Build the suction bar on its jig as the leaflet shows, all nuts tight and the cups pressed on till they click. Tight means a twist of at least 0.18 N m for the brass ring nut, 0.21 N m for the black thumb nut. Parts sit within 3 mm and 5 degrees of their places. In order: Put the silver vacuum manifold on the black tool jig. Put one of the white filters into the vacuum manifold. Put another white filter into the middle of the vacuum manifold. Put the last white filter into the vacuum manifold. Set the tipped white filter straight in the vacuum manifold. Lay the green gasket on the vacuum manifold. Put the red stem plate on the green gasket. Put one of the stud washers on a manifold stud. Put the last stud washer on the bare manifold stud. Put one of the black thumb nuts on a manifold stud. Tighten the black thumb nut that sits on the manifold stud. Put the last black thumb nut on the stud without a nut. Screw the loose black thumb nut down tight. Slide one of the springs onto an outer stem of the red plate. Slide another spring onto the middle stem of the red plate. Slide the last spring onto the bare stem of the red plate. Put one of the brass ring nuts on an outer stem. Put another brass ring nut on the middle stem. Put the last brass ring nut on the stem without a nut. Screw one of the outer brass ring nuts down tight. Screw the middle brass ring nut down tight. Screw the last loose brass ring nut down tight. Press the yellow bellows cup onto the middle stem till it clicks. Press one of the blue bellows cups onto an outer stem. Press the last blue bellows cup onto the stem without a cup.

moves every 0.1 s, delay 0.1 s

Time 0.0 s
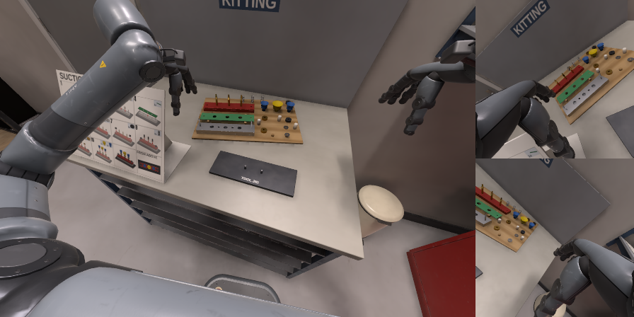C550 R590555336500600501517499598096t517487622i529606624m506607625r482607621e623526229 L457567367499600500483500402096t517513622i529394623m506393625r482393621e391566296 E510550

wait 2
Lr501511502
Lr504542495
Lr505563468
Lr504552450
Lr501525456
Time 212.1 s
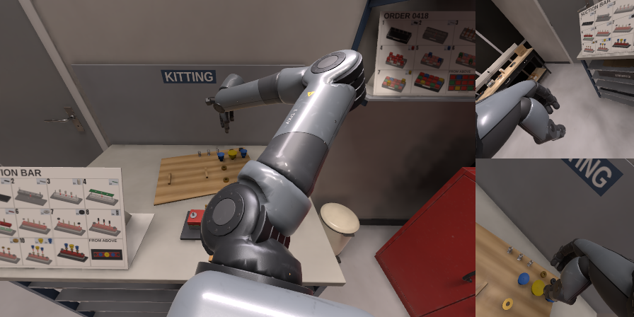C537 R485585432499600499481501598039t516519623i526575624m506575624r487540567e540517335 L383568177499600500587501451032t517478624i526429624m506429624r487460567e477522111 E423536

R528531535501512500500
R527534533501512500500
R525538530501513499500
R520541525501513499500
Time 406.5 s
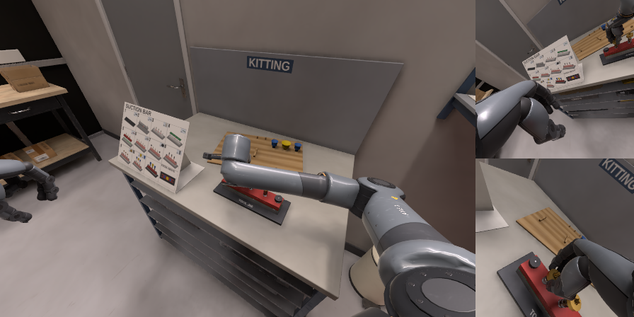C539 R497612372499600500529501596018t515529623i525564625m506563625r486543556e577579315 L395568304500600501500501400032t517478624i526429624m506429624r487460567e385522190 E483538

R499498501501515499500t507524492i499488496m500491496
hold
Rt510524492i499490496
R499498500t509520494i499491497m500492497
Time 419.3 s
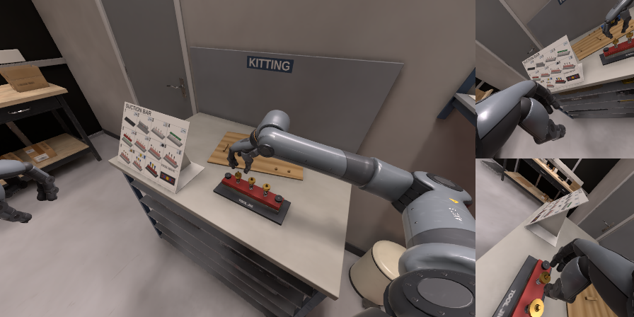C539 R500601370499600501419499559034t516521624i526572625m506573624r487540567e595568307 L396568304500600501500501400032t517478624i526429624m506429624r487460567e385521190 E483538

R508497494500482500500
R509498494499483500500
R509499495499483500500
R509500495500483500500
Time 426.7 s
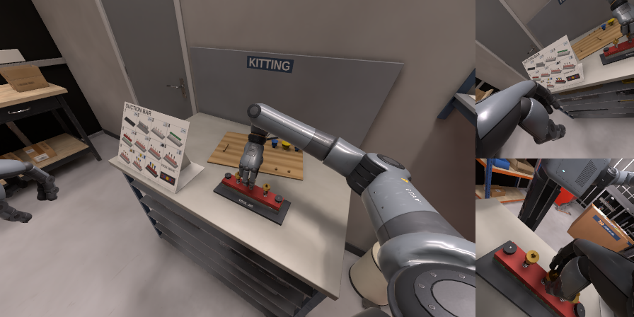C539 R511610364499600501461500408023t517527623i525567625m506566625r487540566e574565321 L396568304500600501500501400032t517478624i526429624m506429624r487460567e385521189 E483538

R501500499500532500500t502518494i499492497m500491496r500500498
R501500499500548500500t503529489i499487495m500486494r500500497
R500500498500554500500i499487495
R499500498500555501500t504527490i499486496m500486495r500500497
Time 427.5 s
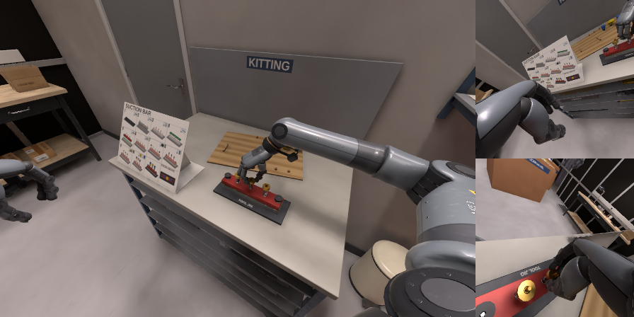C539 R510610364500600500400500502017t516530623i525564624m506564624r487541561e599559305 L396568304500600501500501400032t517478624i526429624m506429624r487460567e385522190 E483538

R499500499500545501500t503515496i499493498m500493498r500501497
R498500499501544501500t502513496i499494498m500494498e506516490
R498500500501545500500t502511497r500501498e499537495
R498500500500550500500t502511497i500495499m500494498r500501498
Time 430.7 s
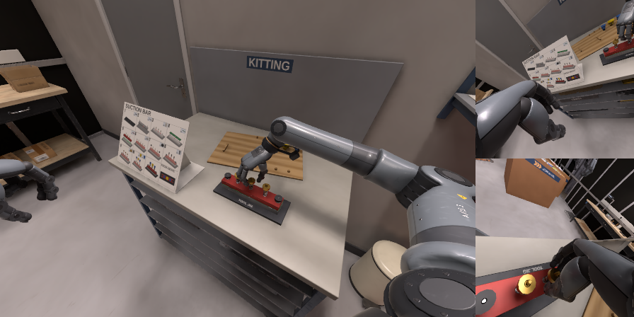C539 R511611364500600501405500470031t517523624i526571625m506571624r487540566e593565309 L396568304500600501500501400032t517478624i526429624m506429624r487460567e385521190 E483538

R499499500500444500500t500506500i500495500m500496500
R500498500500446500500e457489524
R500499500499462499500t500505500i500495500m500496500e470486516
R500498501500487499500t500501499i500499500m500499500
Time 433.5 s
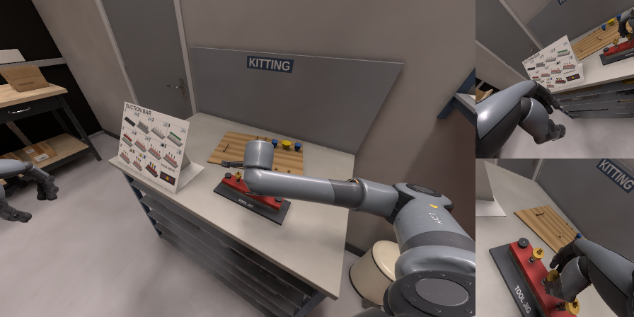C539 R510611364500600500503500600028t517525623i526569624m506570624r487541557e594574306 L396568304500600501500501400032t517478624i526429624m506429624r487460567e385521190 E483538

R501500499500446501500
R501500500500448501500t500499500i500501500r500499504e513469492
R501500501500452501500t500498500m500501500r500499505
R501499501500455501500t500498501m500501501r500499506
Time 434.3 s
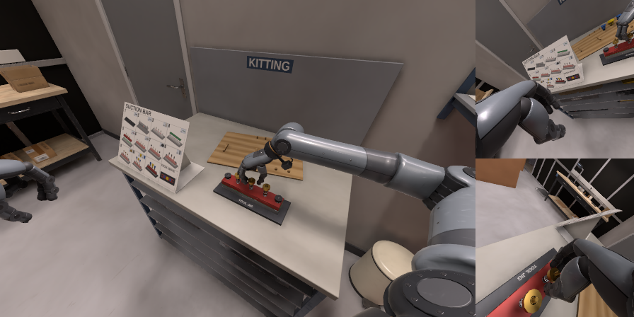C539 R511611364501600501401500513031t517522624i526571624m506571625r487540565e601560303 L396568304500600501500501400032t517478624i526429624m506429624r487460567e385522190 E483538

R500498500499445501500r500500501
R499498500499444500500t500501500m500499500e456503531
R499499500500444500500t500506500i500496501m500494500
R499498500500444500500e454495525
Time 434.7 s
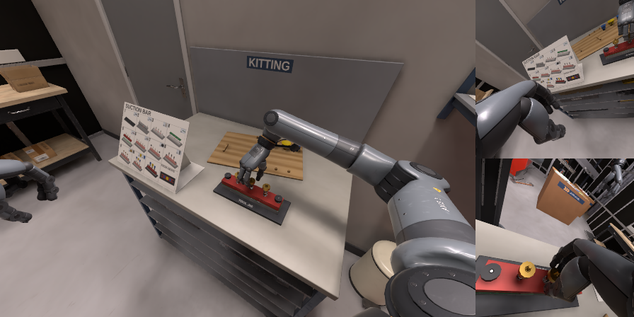C539 R511611364499600501428500430031t517523624i526571624m506570625r487540567e581565318 L395568304500600501500501400032t517478624i526429624m506429624r487460567e385521189 E483538

R500499499499459500500t500505500i500495500m500495500e467491517
R500498500499483499500t500503499i500498499m500498499
R501499499500512499500t501510497i500495498m500495497r500500497e510493497
R501500499500538500500t501511496i500495498m500494497
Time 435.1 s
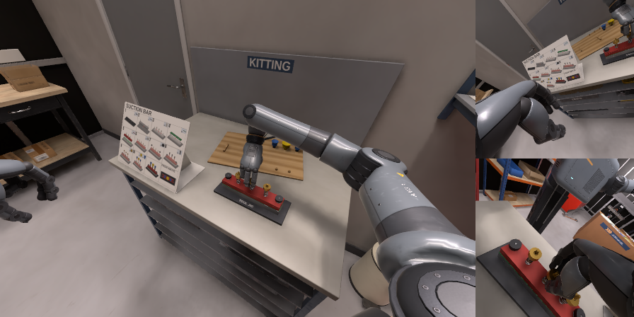C539 R511611364499600500467500406022t517528624i525567625m506566625r487540567e573563322 L396568304500600501500501400032t517478624i526429624m506429624r487460567e385521189 E483538

R501500498500552501500t501514496i499493498m500494497r500500497
R500499498499555501500t502519494i499490498m500491497r500500497
R499499499499555501500t504524491i499487496m500488495r500500497
R499499499500556500500t505526490i499486496m500487495r500500497
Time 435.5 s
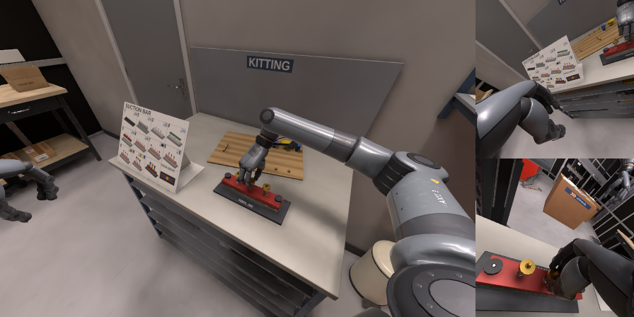C539 R511611364500600501415500447019t516530623i525566624m506565624r487540563e588561314 L396568304500600501500501400032t517478624i526429624m506429624r487460567e384521189 E483538

R499500499500553500500t504524491i499487496m500488495r500500497
R499500500500547501500t503522492i499488496
R499500500501544501500t503520493i499489497m500490496r500501497
R499500500501543501500t503518494i499490497m500491497
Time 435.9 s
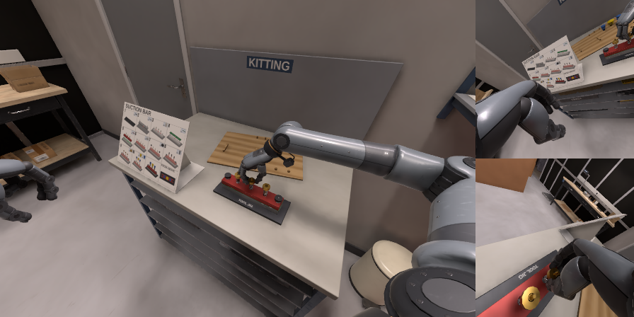C539 R511611364500600500402501522018t517531623i525566624m506565624r487540559e602555303 L396568304500600501500501400032t517478624i526429624m506429624r487460567e385522190 E483538

R498499500500542501500t502517494i499491497m500492497e506516491
R498499500500545501500t502515495i499492497m500493497r500501499e499537496
R499499501500551500500i499493498
R499499502501554500500t502516495i499492498r500501499
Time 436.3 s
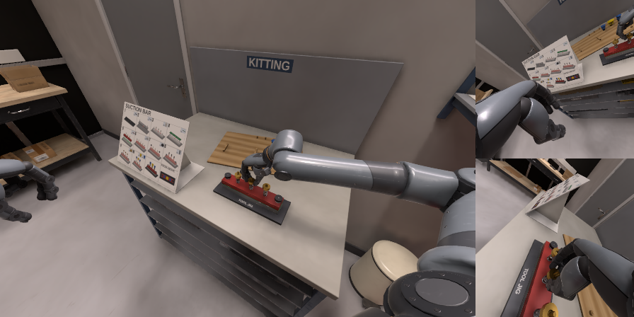C539 R510611363500600499436500577018t517530623i525565624m506564624r487542557e604560299 L396568304500600501500501400032t517478624i526429624m506429624r487460567e385521190 E483538

R499499502501555500500t502518494i499490498m500492497
R499498502500556499500t501514496i499493498m500495498
R499498503500556499500t501510497i500495499m500496499
R500498502501544499500t501506498i500498499m500498499
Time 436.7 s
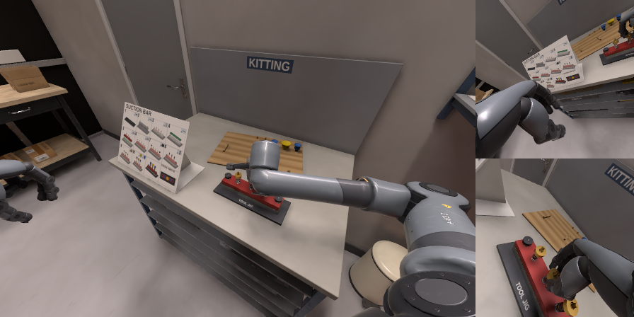C539 R510612364498600500513501599018t517530623i525565624m506564624r486543556e593574307 L396568304500600501500501400032t517478624i526429624m506429624r487460567e385521190 E483538

R500498501500522499500t501502500i500501500m500499500
R500498501t501501500m500501500
Rt501500500i500502500m500502500
R500499501500500499500t501500499i500503500m500503499
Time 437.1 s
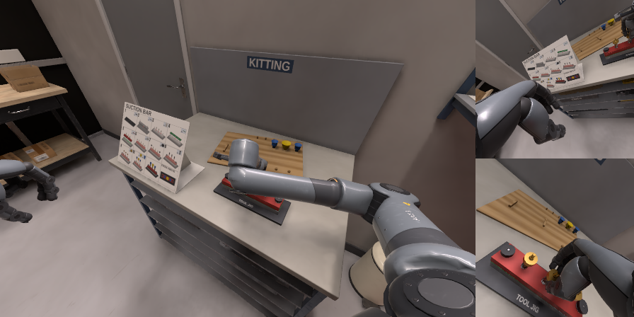C539 R510611364498600500551500586022t516527623i525566624m506565624r486543556e583580311 L396568304500600501500501400032t517478624i526429624m506429624r487460567e385521190 E483538

Rt501499499i500504500
Rt501499499m500503500
R500501500499499500500t501499500
R500501500499497500500
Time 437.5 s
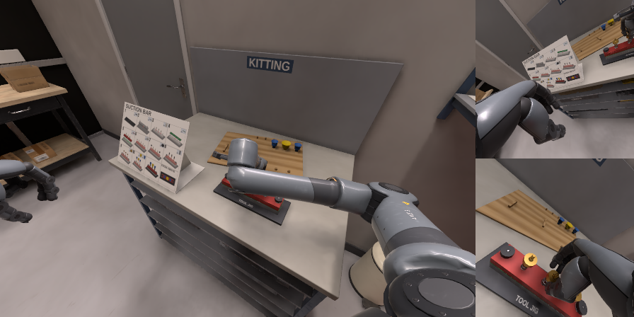C539 R510611364499600501551500586027t517525623i526570624m506568623r486543556e582580312 L396568304500600501500501400032t517478624i526429624m506429624r487460567e385521190 E483538

R500501500500487500500e513491496
R500501499500467500500
R501500498500451500500m500501500r500499503
R501499498500445501500t500499500r500499505
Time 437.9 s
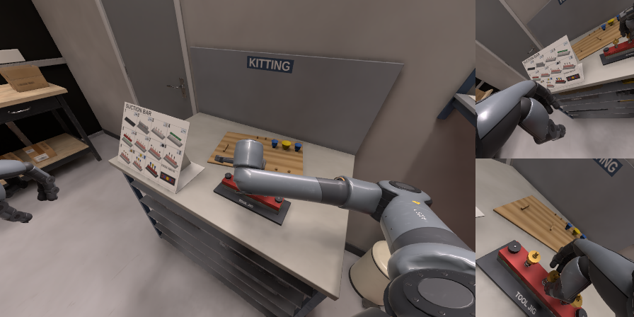C539 R510612364500600500529500596029t517524623i526570624m506569624r486543556e589576309 L396568304500600501500501400032t517478624i526429624m506429624r487460567e385521189 E483538

R501500498500445501500m500501501r500499505
R501500499500445501500r500499505e525468482
R500500499500447501500t500499501i500501501r500499505e517465489
R501499500500452502500m500501500
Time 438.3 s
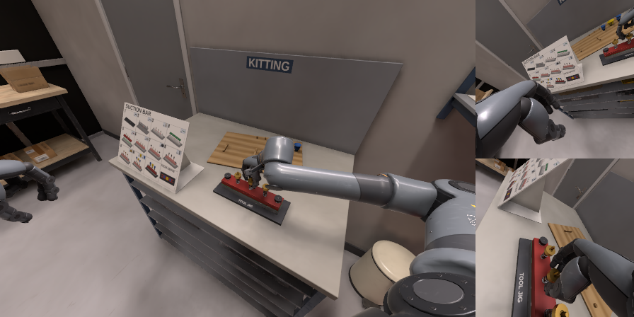C539 R510612364501600500449501586030t517523623i526570624m506570625r487541562e603565300 L395568304500600501500501400032t517478624i526429624m506429624r487460567e384521190 E483538

R502499500500455501500r500500503
R501499501500455501500
R500499501499455501500r500500501
R500498500499452501500
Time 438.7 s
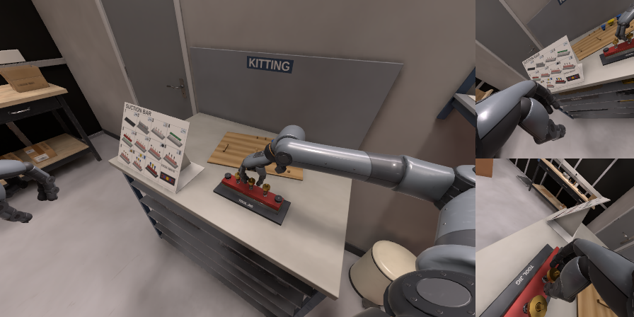C539 R511612364500600501406500533032t517523624i526571625m506571625r487540566e603558301 L396568304500600501500501400032t517478624i526429624m506429624r487460567e385521190 E483538

R499498500500448501500
R499499500500445501500
R500499500499444500500
R500499500499444499500t500506500i499493500m500495500e454500529
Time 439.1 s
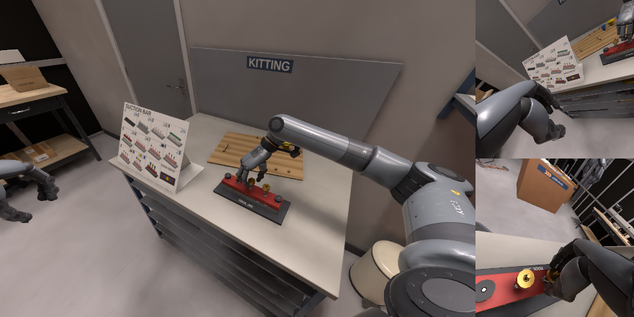C539 R511612364499600501414499450032t517523624i526571625m506571625r487540567e586566314 L396568304500600501500501400032t517478624i526429624m506429624r487460567e385521189 E483538

R500499500500444499500
R500498500500458499500m500495500
Rt500502499i500496499m500499499
R500500500500509499500t500509497i499493498m500496498r500500498
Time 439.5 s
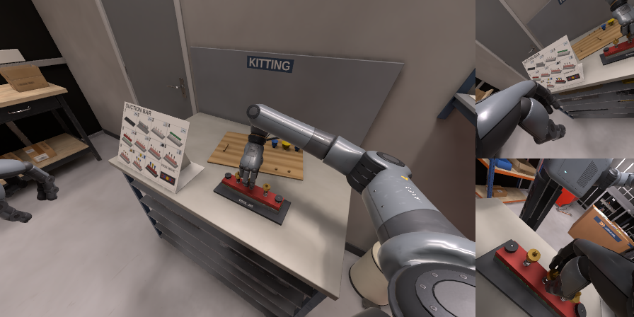C539 R511611364498600501462500408022t517528624i525566625m506567625r487540567e574565321 L396568304500600501500501400032t517478624i526429624m506429624r487460567e385521189 E483538

R500500499500535500500t501515495i499491497m500494497r500500497e528497488
R500500499500551500500t501514496m500494498
R500500499499555500500t502517495i499489497m500493498r500500497
R499500499500555501500t503520493i499488496m500491497r500500497
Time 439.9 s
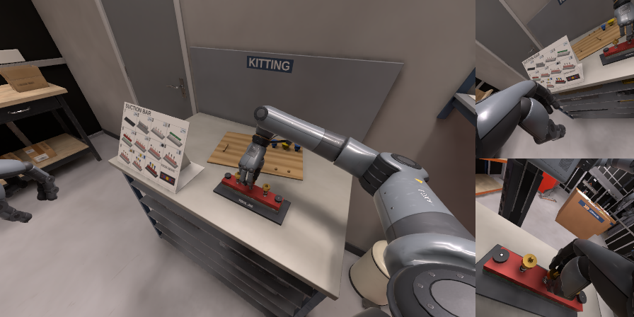C539 R511611364500600501428500431019t516530623i525565625m506566624r487540564e583564317 L395568304500600501500501400032t517478624i526429624m506429624r487460567e384521189 E483538

R499500500500556501500t504522492i499487495m500490496e540484470
R499500500500553500500t503521493i499487496m500491497r500500497
R499500500500547500500t503520493i499488496m500492497
R499500501501544501500t503519494r500501497
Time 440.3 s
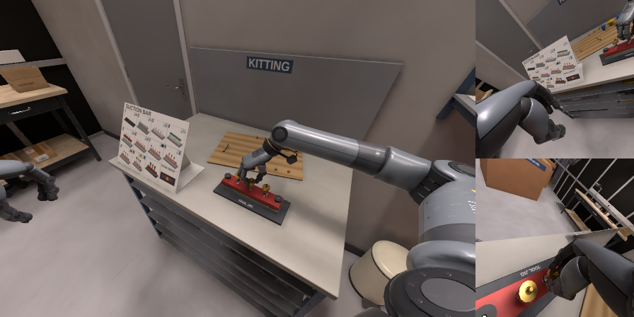C539 R510612364500600500400500506018t517530623i525565624m506565623r487540561e599559305 L395568304500600501500501400032t517478624i526429624m506429624r487460567e384521190 E483538

R499500500500542501500t503518494i499489497m500493498e511499487
R498500500500542501500t502517495m500494498r500501498e506517491
R498500501500545500500t502516495i499490497r500501498e499529497
R499499501500550500500t502515495i499491497m500495498
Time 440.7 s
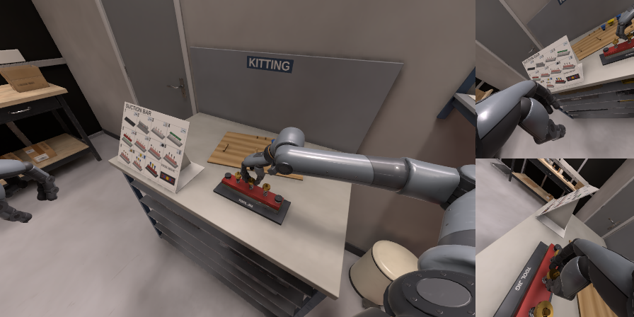C539 R510611364500600500423500564018t517530623i525564625m506565624r487541558e605558299 L396568304500600501500501400032t517478624i526429624m506429624r487460567e385522190 E483538

R499499502500554500500r500501499
R499499502501556499500t502514496i499492498
R499499502501556499500t501509498i500495499m500497499
R500499503500556499500t500502500i500499500m500499500
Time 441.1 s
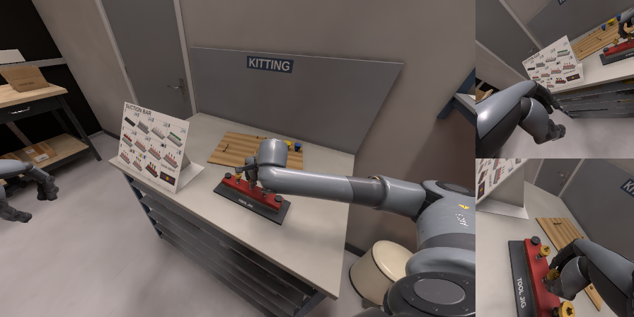C539 R510611364499600500491500600018t517529623i525564624m506565624r486543556e597571304 L396568304500600501500501400032t517478624i526429624m506429624r487460567e385522190 E483538

R500498502500547499500t501500500i500502500m500501500e458519522
R500499501500524498500t501500500i500503500m500502500
R500500500499497498500t501500499i500503500m500503500
R501501499499470499500t501499499i500503500m500503500
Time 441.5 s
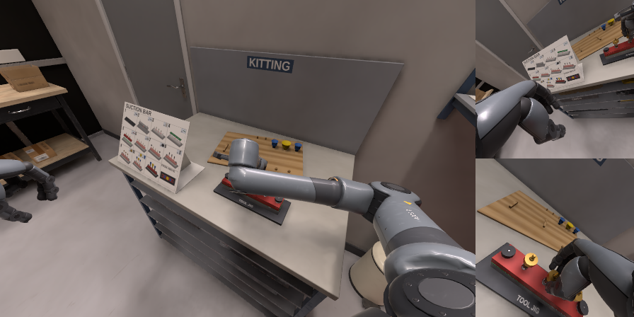C539 R510611364498600501551500586023t516526624i525565625m506566624r486543556e583579312 L396568304500600501500501400032t517478624i526429624m506429624r487460567e385521189 E483538

R501501499500452500500t501498499i500503500m500504500
R502501499500445500500m500502500e543471475
R501500498500444500500i500502500
R500500498499445501500m500499500
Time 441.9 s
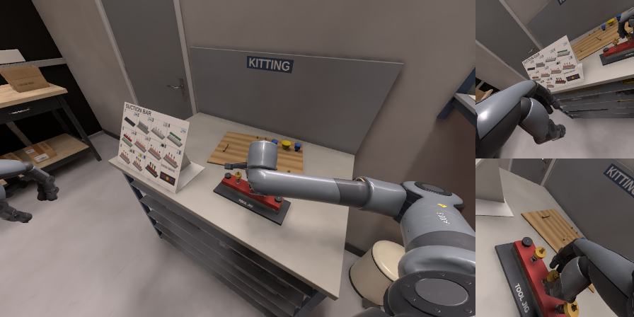C539 R510612364500600500493500600029t517524623i526569625m506570624r486543556e596571305 L395568304500600501500501400032t517478624i526429624m506429624r487460567e384521190 E483538

R500500499499447501500t499499501i500501500m500499500r500498504
R502500500500451501500i500501500m500501501r500497506e509471495
R502499501500454501500r500497507
R502499501500455501500r500499506
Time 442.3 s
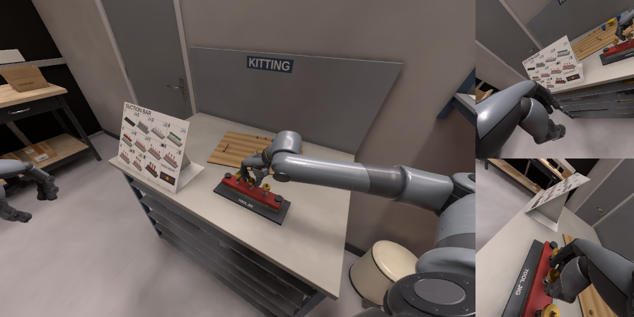C539 R510612363500600500424500565030t517523623i526570625m506570624r487541559e605559299 L396568304500600501500501400032t517478624i526429624m506429624r487460567e385522190 E483538

R500499500500455501500r500501504
R500499500499452501500r500501503
R499499500499448500500
R499499500499445500500
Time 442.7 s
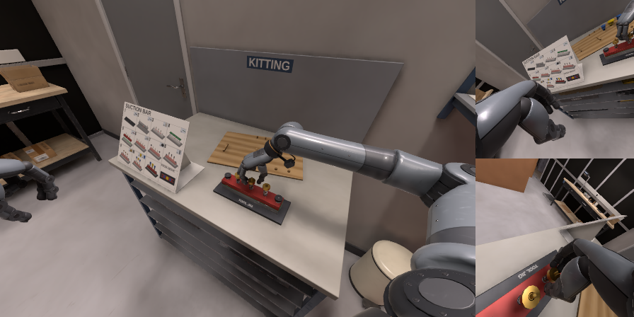C539 R511611364500600501400500503031t516523624i526571625m506571625r487540566e600560305 L396568304500600501500501400032t517478624i526429624m506429624r487460567e385521190 E483538

R499499500499444500500
R500499499499444500500t500505500i500495500m500495500
R500499499499444500500
R499498500499455500500t500505500i500495500m500495500e461498519
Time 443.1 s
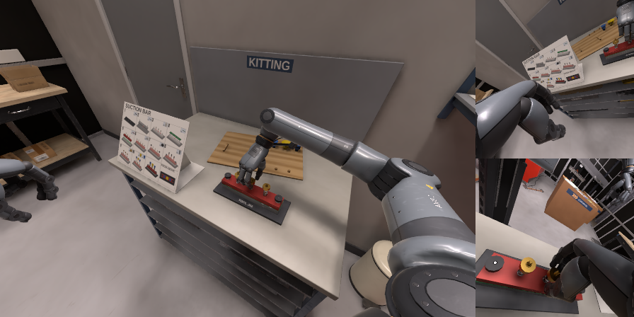C539 R511611364499600501429500429029t516524624i526570625m506570625r487540566e583566316 L396568304500600501500501400032t517478624i526429624m506429624r487460567e385521189 E483538

Rt501502499i500498499m500498499
R500499499500506499500t501511497i500494498m500494497r500500498
R501500498500532499500t502521493i499489496m500490495r500500497
R501500499499548500500t504529488i499484495m500486494e540497480
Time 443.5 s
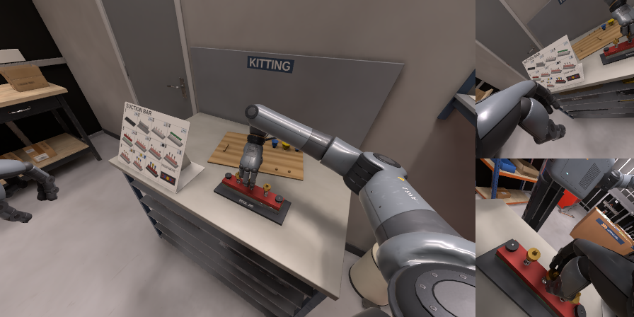C539 R511612364499600501456500410021t517529623i525567624m506565624r487540566e575566321 L396568304500600501500501400032t517478624i526429624m506429624r487460567e385521189 E483538

R500500498499554501500t505529488i499484495r500500497
R499499498500555500500t505529488i499483495m500486494r500500497
R499499498500555500500t505528489
R499500499500553501500t504526490i499485495m500487495r500500497
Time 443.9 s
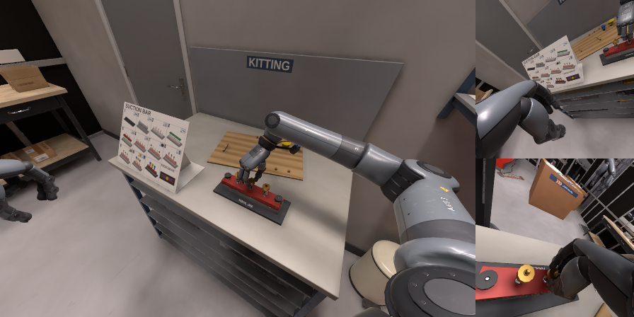C539 R511611364500600500406501465017t516531622i525566624m506564623r487540562e592564311 L396568304500600501500501400032t517478624i526429624m506429624r487460567e385521190 E483538

R499500500500549501500t504523491i499486496m500489496
R498500500500546501500t504520493i499489497m500491497r500501497
R498500500500544501500t503518494i499490497m500492497e511499487
R497500500501543501500t503516495m500493498r500501498e505521490
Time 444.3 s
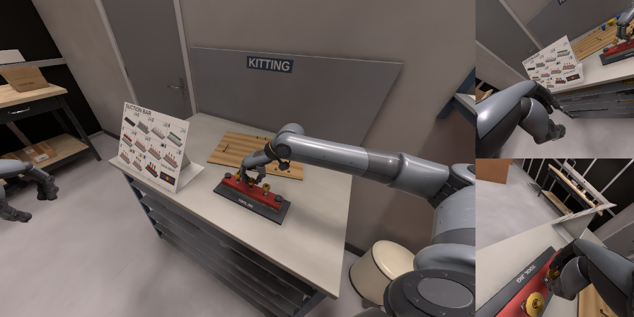C539 R511611364500600500408500539017t516530623i525566624m506564623r487541559e603557301 L396568304500600501500501400032t517478624i526429624m506429624r487460567e385522190 E483538

R497500500501546500500t502515496i499491498m500494498r500501498
R498500501500551500500t503515496i499492498m500495498r500501499
R498500502500553500500r500501499
R498499502500554500500t503515496i499493498
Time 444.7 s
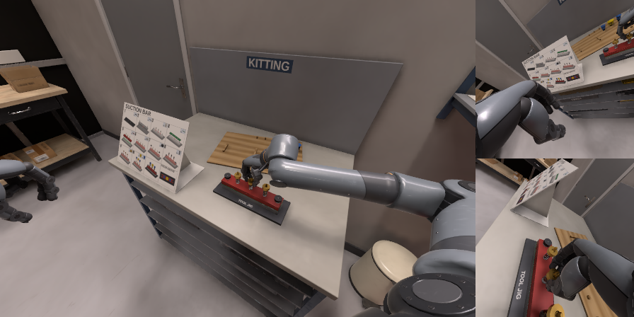C539 R510612364499600499463500593018t516529623i525565624m506564624r486542557e600570302 L395568304500600501500501400032t517478624i526429624m506429624r487460567e384522190 E483538

R498499502500554499500t501508498i500497499m500498499 L499500500
R499499502500555499500t500501500i500501500m500500501
R499499502501543499500t500499500m500501500
R499499501500520498500i500502500m500502500 L500501501
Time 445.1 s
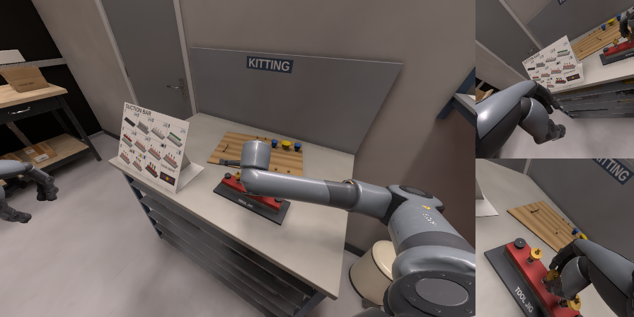C539 R510612364498600500533501594020t515527623i525565624m506564624r486543556e587579309 L395568304500600501500501400032t517478624i526429624m506429624r487460567e385521189 E483538

Rt501500499i500503500m500502499
Rt501499499i500504500m500503499
R501500500500500500500t501498499m500504500
Rt501498500m500503500
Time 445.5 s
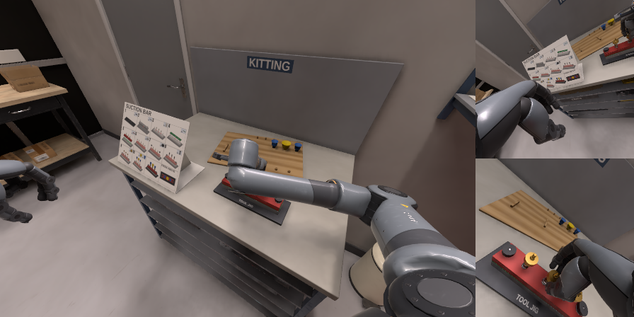C539 R510612364499600500549500587026t516525623i525568624m506567624r486543556e582582311 L396568304500600501500501400032t517478624i526429624m506429624r487460567e385521190 E483538

hold
R500501500500499500500r500499501
R501501500500497500500i500501500r500499505
R501500499500488500500m500501501r500500506
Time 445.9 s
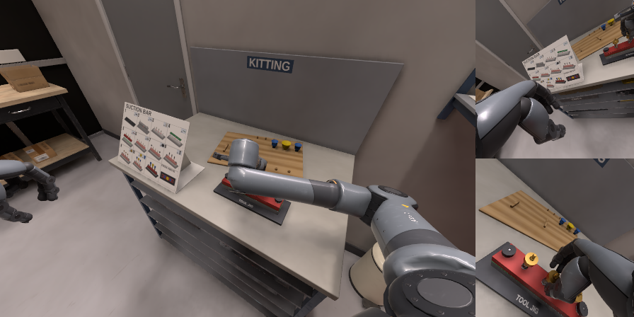C539 R510612365499600501548500588030t516523623i526570624m506570624r487542557e583582311 L396568304500600501500501400032t517478624i526429624m506429624r487460567e385521190 E483538

R500500499500474500500r500500506
R500500499500464500500t500504501i500496501m500497501r500498507e533481485
R501500498500460500500i500496500m500496500r500498505
R501499499500469500500t500504500i500495500m500495500
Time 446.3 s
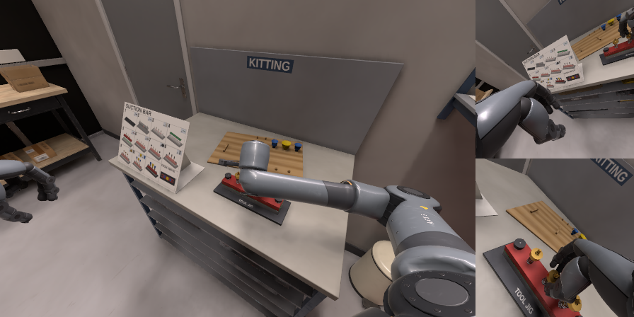C539 R510612364500600500516500599030t517523623i526570625m506570625r487541564e591577307 L396568304500600501500501400032t517478624i526429624m506429624r487460567e385521190 E483538

Rt500501500i500498500m500499500
R499500501500508501500t501509498i500495499m500497499r500500499
R499500501500528501500t502520494i499491497m500492497r500500497
R499499501500538500500t503529489i499486495m500488494 L499500500
